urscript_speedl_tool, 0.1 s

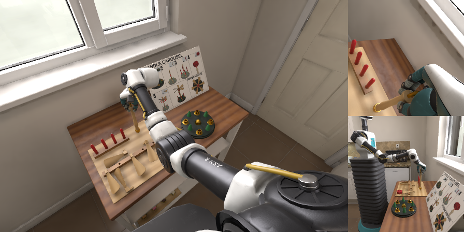R -202 582 553, 0 100 0, -93 0 37, 11, tips 15 32 124, 24 58 126, 7 58 125, -10 40 66, -21 39 60. Base. Head -28 49. Camera 1560, 0 75 66, 100 0 0

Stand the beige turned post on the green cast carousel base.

speedl(in_tool([-0.001, -0.002, -0.042, 0.00, 0.00, 0.00]), a=5)
rq_move(255)
set_thumb([-0.001, -0.024, 0.019])
set_index([0.001, 0.016, 0.010])
set_middle([-0.002, 0.013, 0.010])
set_ring([0.000, 0.000, 0.000])
set_little([0.000, 0.000, 0.000])
set_base([0.000, 0.000, 0.00])
set_head([0.00, 0.00])
